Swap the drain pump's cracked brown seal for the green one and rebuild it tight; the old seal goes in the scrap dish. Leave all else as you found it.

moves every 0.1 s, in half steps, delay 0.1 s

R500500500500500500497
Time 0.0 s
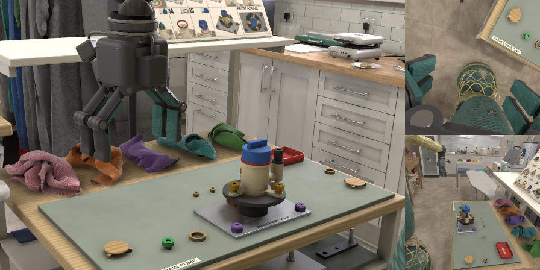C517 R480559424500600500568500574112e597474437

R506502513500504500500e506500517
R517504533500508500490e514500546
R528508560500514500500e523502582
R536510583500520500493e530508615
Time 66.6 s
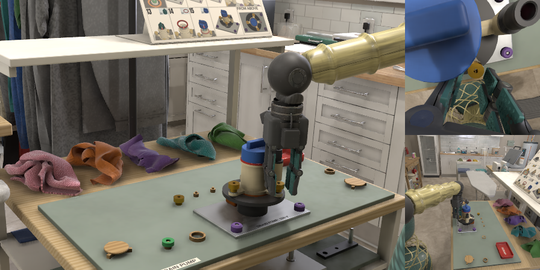C517 R546606512500600500598500518027e663526534

R512498507500398500500e519550529
R511496511500394500500e518548526
R508496512500396500500e516544524
R506496513500398500500e512538520
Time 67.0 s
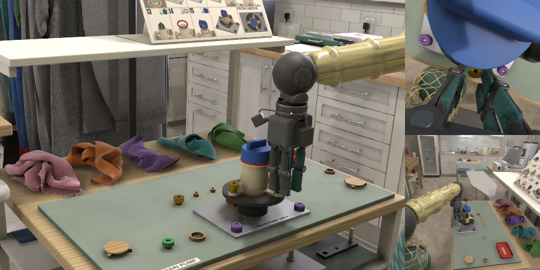C517 R549606514501600500559500581023e666537539

R503496514499398502500e509534516
R500496515499400502500e507532516
R497496512502420501500e501526513
R497496507502446501515e502516507
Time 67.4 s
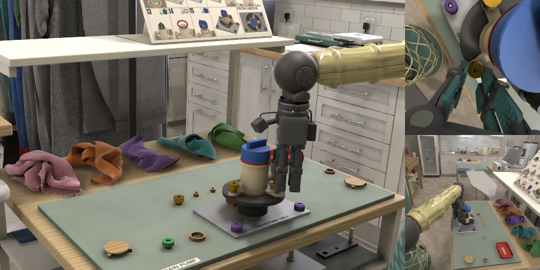C517 R550606517501600500489500599023e667543543

R500498500499504502508e503498497
R499498491501564503500e504482491
R500500485502594501500e499472487
R498500484500600500500e496468483
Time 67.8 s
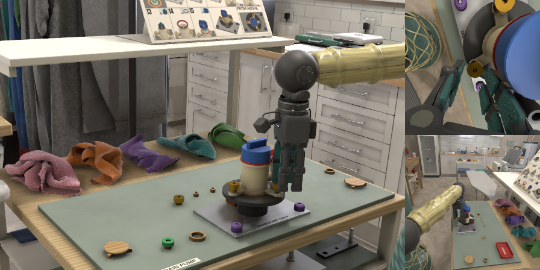C517 R550606516500600500506500600032e667540541

R495500485500604500500e492464482
R492498486500606500500e489462479
R487498489500606500500e485458477
R485498490500606500500e484454476
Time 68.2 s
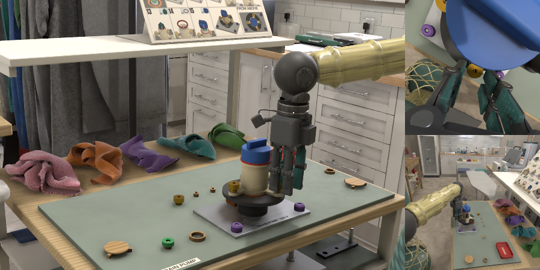C517 R549606514500600500574500567032e665532537

R488498493500590500500e485458479
R491500496500562500484e491472484
R499500497500508500500e501498498
R508500501500444500500e511528515
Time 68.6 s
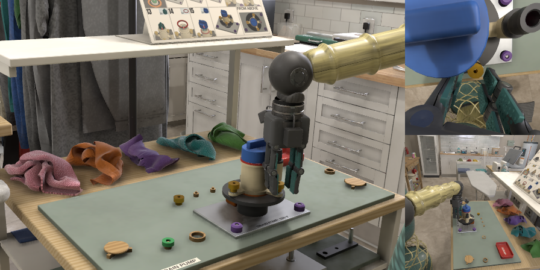C517 R546606512500600500598500517028e663527534

R513500505500404500500e518542524
R514500508500394500500e518546526
R511500511500394500500e516546524
R508500512500396500500e512542520
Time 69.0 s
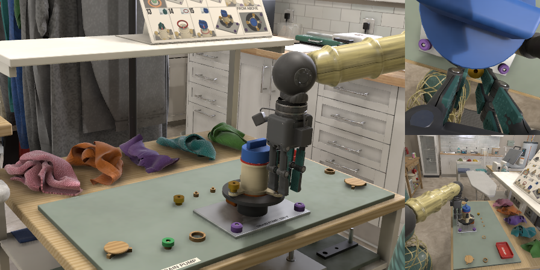C517 R549606514500600500565500576023e666536539

R506500513500398500500e508538518
R503500514500400500500e504532517
R501500513501412498500e500528515
R500500511501434498500
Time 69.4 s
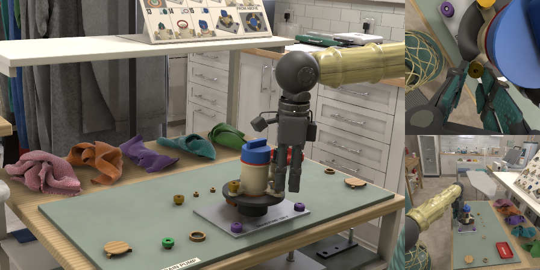C517 R550606517500600500496500600023e667543543

R500500504500478500515
R500500494500542500508
R499498487500586500500
R497498481501600498500e495468485
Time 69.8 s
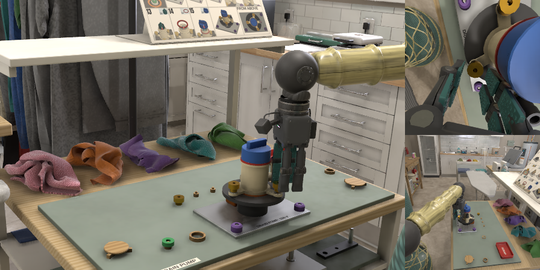C517 R550606517500600500499500600032e667541541

R496498483500602500500e491468484
R492500486500604500500e490462481
R490500487500606500500e487458480
R487500489500606500500e485456477
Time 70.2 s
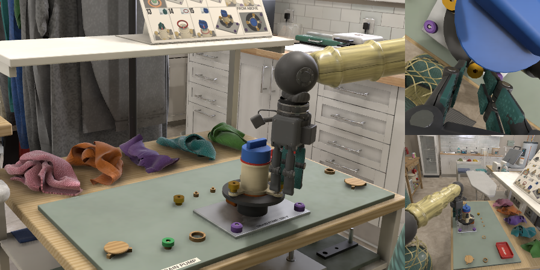C517 R549606514500600500569500573031e665533538

R486500492500598500500e485458477
R489498496500574500500e486468482
R494498498500532500484
R504500500500468500500
